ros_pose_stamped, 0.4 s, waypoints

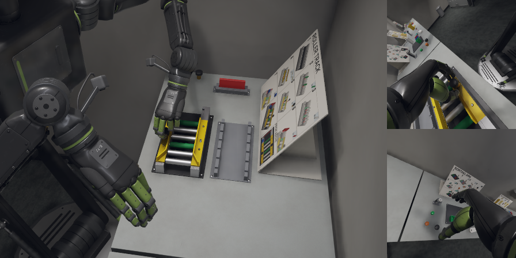R 487 -229 373, 0 0 -100, 100 0 0, 96, tips 15 -12 123, 21 106 124, 4 106 125, -13 107 122, -28 104 102. L 301 216 82, -1 0 -100, -9 100 0, 35, tips 15 -22 124, 23 -72 125, 6 -72 125, -10 -40 66, -22 -39 60. Base. Camera 807 -580 991, -33 64 -70, 88 47 1
right_pose: {position: {x: 0.4868, y: -0.2287, z: 0.3733}, orientation: {x: -0.707, y: -0.707, z: 0.001, w: 0.001}}
right_gripper: {position: 0.0960}
right_thumb: {thumb_x: 0.0149, thumb_y: -0.0119, thumb_z: 0.1231}
right_index: {index_x: 0.0211, index_y: 0.1056, index_z: 0.1242}
right_middle: {middle_x: 0.0039, middle_y: 0.1062, middle_z: 0.1253}
right_ring: {ring_x: -0.0125, ring_y: 0.1067, ring_z: 0.1216}
right_little: {little_x: -0.0282, little_y: 0.1044, little_z: 0.1022}
left_pose: {position: {x: 0.3014, y: 0.2156, z: 0.0815}, orientation: {x: 0.045, y: -0.999, z: 0.001, w: 0.007}}
left_gripper: {position: 0.0351}
left_thumb: {thumb_x: 0.0148, thumb_y: -0.0217, thumb_z: 0.1242}
left_index: {index_x: 0.0234, index_y: -0.0716, index_z: 0.1251}
left_middle: {middle_x: 0.0064, middle_y: -0.0720, middle_z: 0.1253}
left_ring: {ring_x: -0.0100, ring_y: -0.0400, ring_z: 0.0659}
left_little: {little_x: -0.0216, little_y: -0.0392, little_z: 0.0597}
base: {forward: 0.0000, left: 0.0000, turn_left: 0.000}

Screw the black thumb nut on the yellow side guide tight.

right_pose: {position: {x: 0.4873, y: -0.2287, z: 0.3731}, orientation: {x: -0.707, y: -0.707, z: 0.000, w: 0.000}}
left_pose: {position: {x: 0.3001, y: 0.2145, z: 0.0816}, orientation: {x: 0.298, y: -0.954, z: 0.000, w: 0.005}}
left_gripper: {position: 0.0355}
left_thumb: {thumb_x: 0.0150, thumb_y: -0.0220, thumb_z: 0.1242}
left_index: {index_x: 0.0234, index_y: -0.0715, index_z: 0.1251}
left_middle: {middle_x: 0.0064, middle_y: -0.0722, middle_z: 0.1255}
left_ring: {ring_x: -0.0100, ring_y: -0.0401, ring_z: 0.0660}
left_little: {little_x: -0.0212, little_y: -0.0393, little_z: 0.0592}
base: {forward: 0.0000, left: -0.0001, turn_left: 0.000}
